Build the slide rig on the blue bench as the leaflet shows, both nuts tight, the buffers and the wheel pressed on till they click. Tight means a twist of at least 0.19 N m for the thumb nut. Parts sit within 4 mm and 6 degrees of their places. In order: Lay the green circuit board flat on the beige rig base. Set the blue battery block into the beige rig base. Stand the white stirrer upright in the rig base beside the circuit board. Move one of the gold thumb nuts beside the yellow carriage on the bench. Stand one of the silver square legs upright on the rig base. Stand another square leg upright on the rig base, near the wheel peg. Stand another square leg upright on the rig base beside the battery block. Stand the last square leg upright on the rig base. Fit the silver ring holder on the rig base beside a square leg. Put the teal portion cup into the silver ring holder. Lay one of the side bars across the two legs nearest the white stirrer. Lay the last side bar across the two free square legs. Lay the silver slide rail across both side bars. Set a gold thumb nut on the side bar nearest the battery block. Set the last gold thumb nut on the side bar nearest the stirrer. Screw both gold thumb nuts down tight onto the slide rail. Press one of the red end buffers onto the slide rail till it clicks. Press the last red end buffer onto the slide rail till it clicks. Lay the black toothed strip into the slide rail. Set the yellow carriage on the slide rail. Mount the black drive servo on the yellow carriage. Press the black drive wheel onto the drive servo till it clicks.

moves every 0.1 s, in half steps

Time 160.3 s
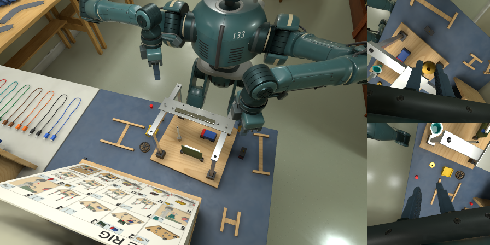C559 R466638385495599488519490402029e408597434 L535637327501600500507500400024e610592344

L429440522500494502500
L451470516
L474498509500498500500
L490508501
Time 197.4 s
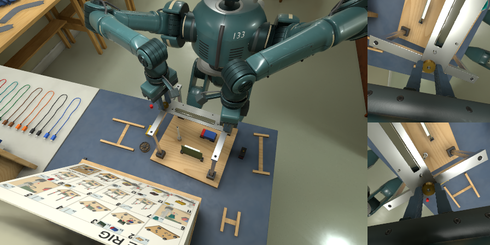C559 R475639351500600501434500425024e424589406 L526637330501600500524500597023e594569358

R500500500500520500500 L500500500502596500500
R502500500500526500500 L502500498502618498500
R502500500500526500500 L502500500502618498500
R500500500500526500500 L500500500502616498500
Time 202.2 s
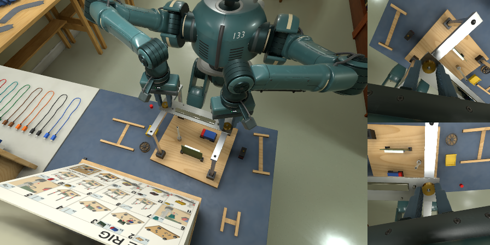C559 R476639352500600501401500516024e427583409 L526637330502600499402502480030e599596340

L500500500500386502500e502480508
L500500500500388500500
L500500500498388500500
L500500500498386502500e501478510
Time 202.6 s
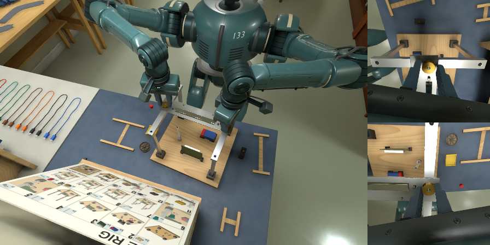C559 R476639351500600501401500516024e427583409 L526638329502600500448501415030e599593341

L500500500500386502500
L500498500500386502500
L500500500500388500500e499476512
L500500502498388500500
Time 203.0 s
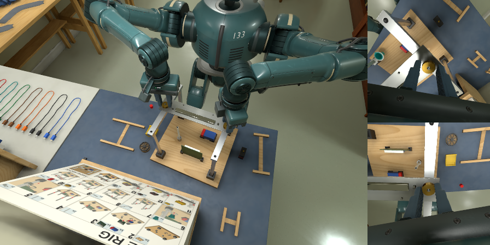C559 R476639351500600501401500516024e427583409 L526638329502600501527501404030e599588344

L500498500498388500500
L500498500500386500500
L500500500500388502500e499474518
L500500500498394502470
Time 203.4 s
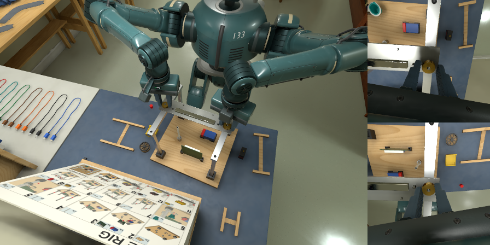C559 R476639351500600501401500516024e427583409 L526637330501600501589500454029e599583346

L500498500498432500500
L500500500500474500500
hold
hold
hold
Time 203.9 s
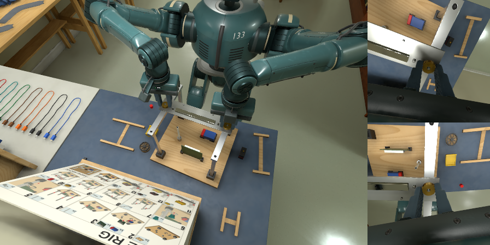C559 R476639351500600501401500516024e427583409 L526637330501600501596500473024e599581348

L500500500500518500500
L500500500500536500500
L500500500500544500500
L500500500500542500500
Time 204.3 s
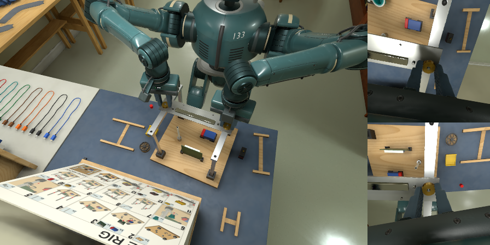C559 R476639352500600501401500516024e427583409 L526637330500600501589500454024e599583347

L500500500500532500500
L500500500500496500500
hold
hold
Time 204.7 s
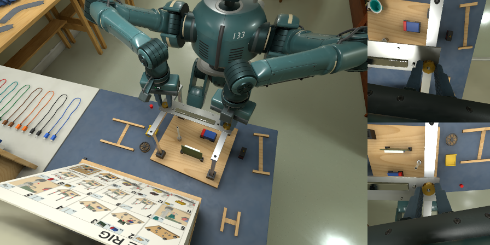C559 R476639351500600501401500516024e427583409 L526637330500600501586500449024e600583347

hold
hold
R500500500500518500500
R500500500500534500500
R500500500500542500500
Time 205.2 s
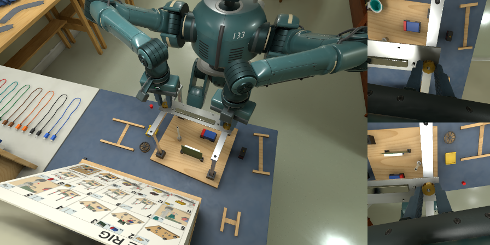C559 R476639351500600501404500527024e427582409 L526637330500600501586500449024e599583347

R500500500500542500500
R500500500500544500500
R500500500500544500500
R500500500500542500500
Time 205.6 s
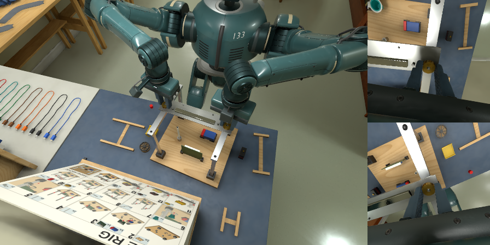C559 R476639351500600501417499556024e428581410 L526637330500600501586500449024e599583347

R500500502500542500500
R500500502500542500500
R500500500500542500500e510484505
R500500500500542500500
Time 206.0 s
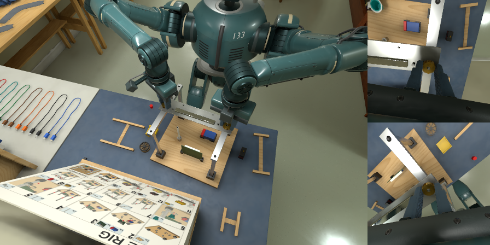C559 R476639352500600501438499578024e429578411 L526637330500600501586500449024e599583347

R500500500500542500500
R500500500500542500500
R500500500500542500500
R500500500500542500500
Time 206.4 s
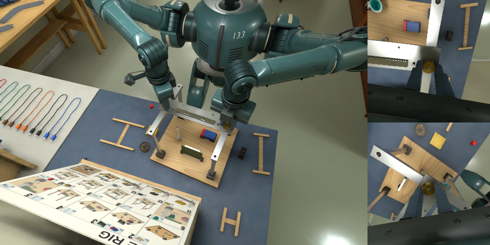C559 R476639352500600501465499594024e431576412 L526637330500600501586500449024e599583347

R500500500500542500500
R500500500500542500500
R500500500500542500500
R502500500500542500500
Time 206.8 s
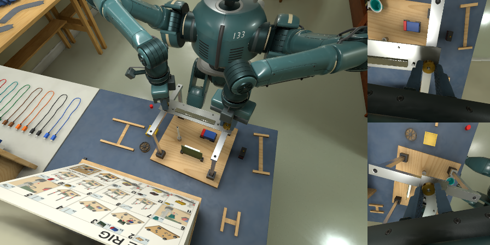C559 R476639352500600501495499600024e432574413 L526637330500600501586500449024e599583347

R502500500500538500500
R500500500500524500500e512488505
hold
R500500500500502500500
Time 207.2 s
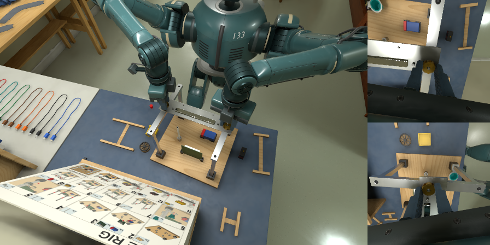C559 R476639352500600501513499599024e434572413 L526637330500600501586500449024e599583347

hold
hold
R500500500500500500510
R500500500500500500507
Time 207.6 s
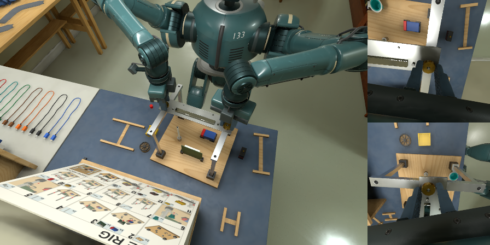C559 R476639352500600501514499599033e434572413 L526637330500600501586500449024e599583347

hold
hold
R500500500500492500500
R500500500500454500500
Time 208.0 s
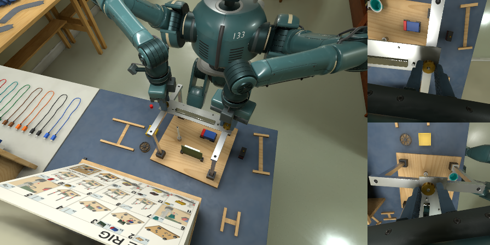C559 R476639352500600501508499600031e434572413 L526637330500600501586500449024e599583347

R500500500500412500500
R500500500500392500500
R500500500500386500500
R500500500500386500500
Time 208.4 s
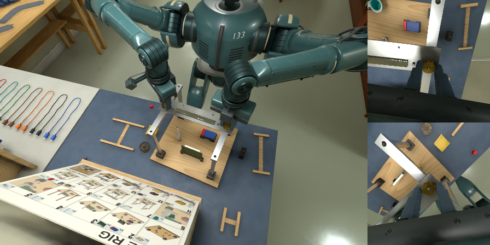C559 R476639352500600501436499577031e430578411 L526637330500600501586500449024e599583347

R498500500500388500500e486524491
R498500500500386500500
R500500500500386500500
R500500500500388500500
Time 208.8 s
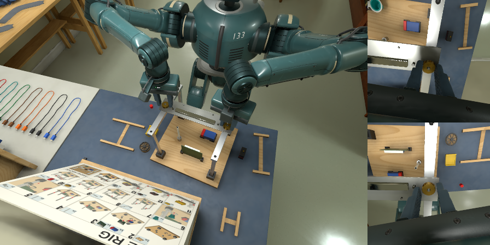C559 R476639351500600501400500505031e427583409 L526637330500600501586500449024e600583347

R500500500500386500500e491520490
R500500500500388500500
R500500500500386500500
R500500500500386500500
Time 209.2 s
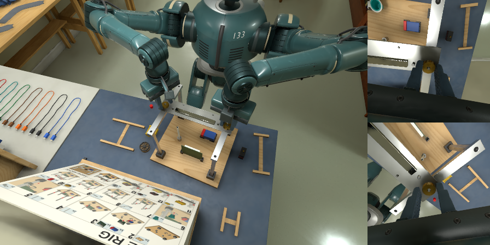C559 R476639351500600501428500431031e424588406 L526637330500600501586500449024e599583347

R500500500502386500500e494520492
R500500500502386500500
R500500500500388500500
R500500500500388500500e494518494
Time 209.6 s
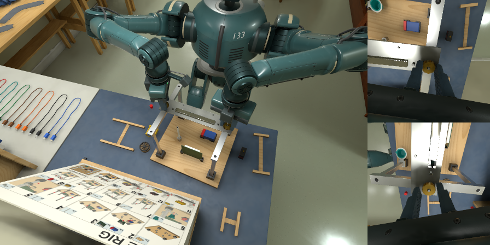C559 R476639351499600501502501400031e423593404 L526637330500600501586500449024e600583347

R500500502500394500469
R500500500500432500500
hold
hold
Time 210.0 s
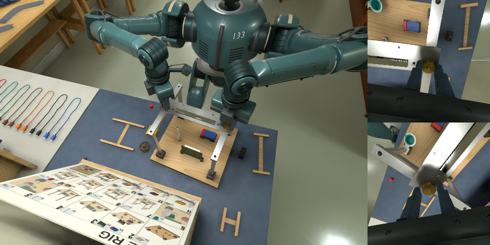C559 R475639351499600501541501409031e423596403 L526637330500600501586500449024e600583347

hold
hold
hold
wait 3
R500500500500516500500
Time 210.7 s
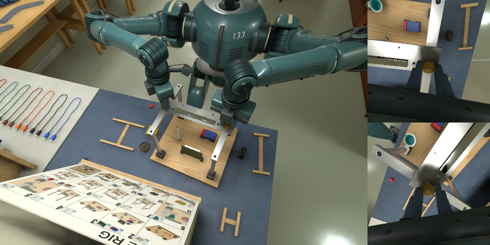C559 R476639352499600501541501409024e423596403 L526637330500600501586500449024e599583347

R500500500500534500500
R500500500500544500500
R500500500500544500500
R500500500500542500500e504488504
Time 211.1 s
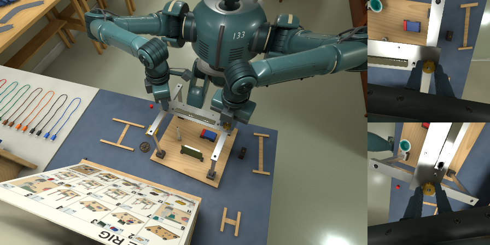C559 R476639352499600501514501401024e423595404 L526637330500600501586500449024e599583347

R500500500500544500500
R502500500500544500500
R500500500500544500500
R500500500500542500500
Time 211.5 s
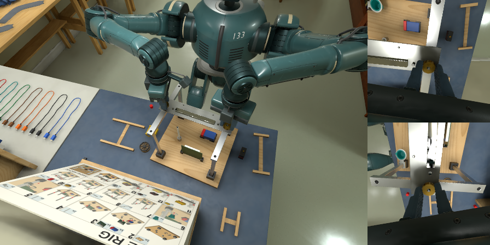C559 R476639352499600501483501402024e424592405 L526637330500600501586500449024e600583347

R500500500498544500500
R500500500498542500500
R500500500500542500500
R500500500500544500500e504486506
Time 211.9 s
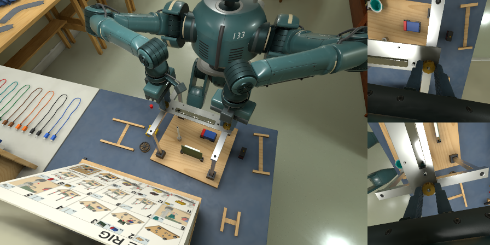C559 R476639352500600501453501412024e424591405 L526637330500600501586500449024e600583347

R500500500500544500500
R500500500500542500500
R500500500498542500500
R500500500498544500500
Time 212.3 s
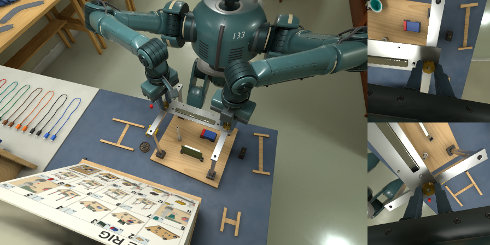C559 R476639352500600501428500431024e424589406 L526637330500600501586500449024e600583347

R500500500500544500500
R500500500500542502500
R500500500500542502500
R500500500500542500500
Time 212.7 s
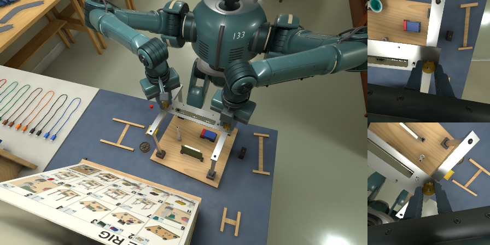C559 R476639352500600501410500456024e425588407 L526637330500600501586500449024e600583347

R500500500500544500500e506484506
R500500500500544500500
R500498500500544500500
R500498500500544500500
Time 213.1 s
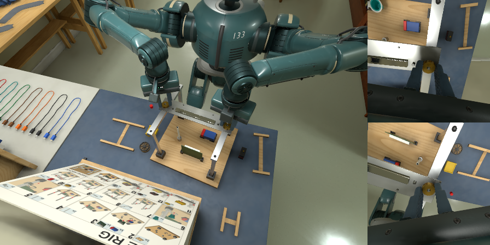C559 R476639352500600501401500487024e426585408 L526637330500600501586500449024e600583347

R500500498500542500500
R500500500500498500500
hold
hold
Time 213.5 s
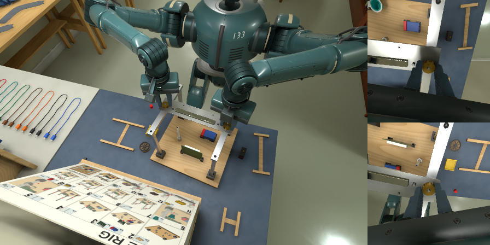C559 R476639351500600501400500495024e426585408 L526637330500600501586500449024e600583347

hold
hold
R500500500500512500500 L500500500500514500500
R500500500500526500500 L500500500500528500500
R500500500500534500500 L500500500500534500500
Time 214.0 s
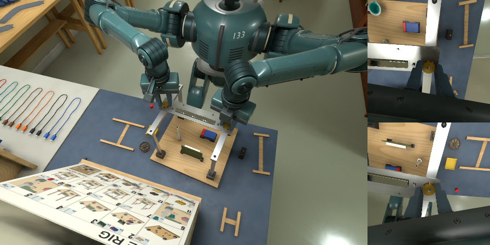C559 R476639352500600501400500502024e426584408 L526637329500600500582500442024e600584346

R500500500500534500500 L500500500500534500500
R500500500500522500500 L500500500500522500500
R500500498500510500500
hold
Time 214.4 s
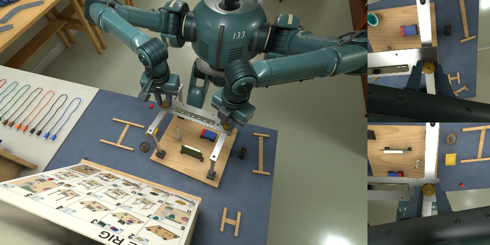C559 R476639352500600501402500518024e426584409 L526637329500600500572500430024e600585345

L500500502500502500500
hold
hold
R500500500500508500500 L500500500500508500500
R500500500500514500500 L500500500500516500500
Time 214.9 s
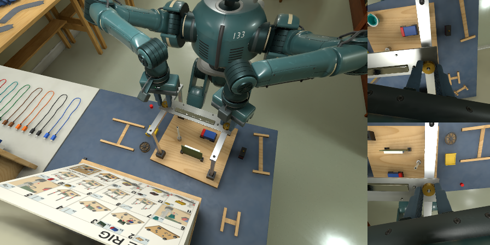C559 R475639352500600501402500519024e426584409 L526637329500600500570500429024e600585345

R500500500500518500500 L500500500500518498500
R502500500500516500500 L500500500500518498500
R502500500500510500500
hold
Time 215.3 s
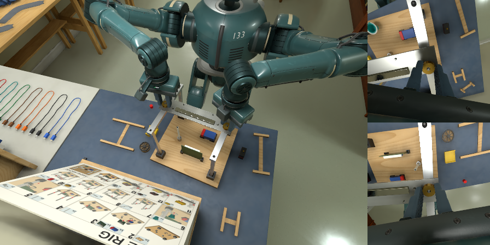C559 R475639352500600501404499529023e427583409 L526637329501600500562500422023e600586345

hold
R500500500500512500500 L500500500500514500500
R500500500500522500500e506488504 L500500500500528500500
R502500500500528500500 L500500500500532500500
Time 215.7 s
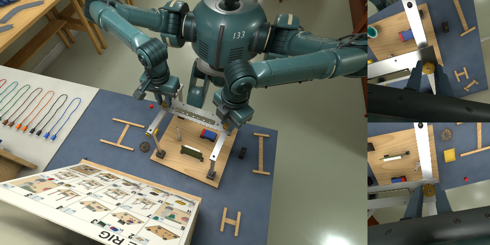C559 R475639352500600501407499537023e427582409 L526637329501600500555500416023e600586345

R502500500500526500500 L500500500500532500500
R502500500500518500500 L500500502500522500500
hold
hold
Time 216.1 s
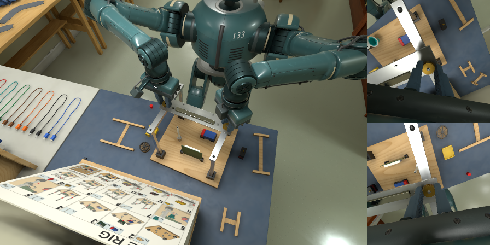C559 R475639352499600501412499547023e428581410 L526637329501600500543500410023e600587344

hold
hold
R500500500500500500500
hold
hold
hold
R500500500
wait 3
R500500500500500500510 L500500500500502500510
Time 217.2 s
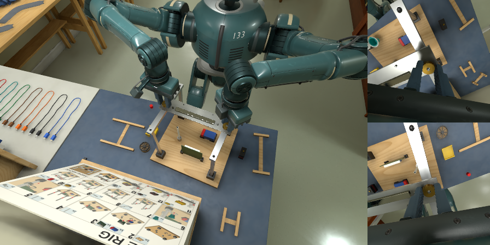C559 R475639352499600501412499547024e428581410 L526637330501600500543500409023e600587344

hold
hold
hold
hold
hold
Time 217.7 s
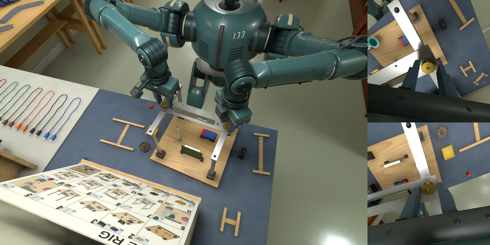C559 R475639352499600501412499547033e428581410 L526637330501600500542500409033e600587344

R500478500500502500500 L500482500
R498458508 L504464498
R478460537502496500500 L531468488
R452478568506490498500 L563482475
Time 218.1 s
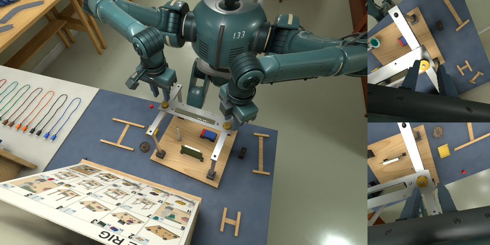C559 R472632356499600502411499546033e427580413 L531632328501600500542500409033e601586345

R435494589510484499500 L588500464
R431510597510482499500 L598510459
R437538593510482497500e446544579 L602518457
R446566579512484497500e455550566 L598518459
